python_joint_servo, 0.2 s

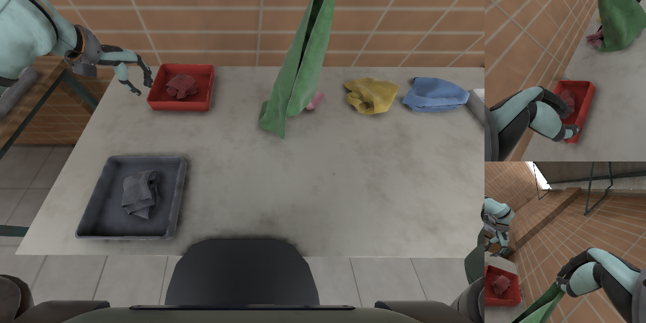R joints 74 63 -11 114 102 -69 34, 538 -121 375, 41 49 -77, 49 59 64, 0, tips 13 36 102, 17 48 104, 3 49 104. L joints 62 74 -27 108 105 -87 41, 560 260 155, 0 1 -100, -87 50 0, 22, tips 13 -22 105, 18 -56 105, 4 -56 106. Torso joints 155. Base. Head 0 49. Camera 194 0 445, 46 0 -89, 0 -100 0
right.servo_j([1.293, 1.097, -0.199, 1.987, 1.777, -1.211, 0.586])
right.gripper.move(0.000)
right.move_thumb(0.013, 0.036, 0.102)
right.move_index(0.017, 0.048, 0.104)
right.move_middle(0.003, 0.049, 0.104)
left.servo_j([1.089, 1.300, -0.476, 1.890, 1.838, -1.524, 0.707])
left.gripper.move(0.022)
left.move_thumb(0.013, -0.022, 0.105)
left.move_index(0.018, -0.056, 0.105)
left.move_middle(0.004, -0.056, 0.106)
torso.move(0.155)
base.move(0.000, 0.000, 0.000)
head.move(0.000, 0.849)

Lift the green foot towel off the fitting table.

right.move_thumb(0.014, 0.046, 0.098)
right.move_index(0.017, 0.040, 0.101)
right.move_middle(0.004, 0.046, 0.103)
left.move_index(0.017, -0.056, 0.105)
left.move_middle(0.003, -0.057, 0.105)
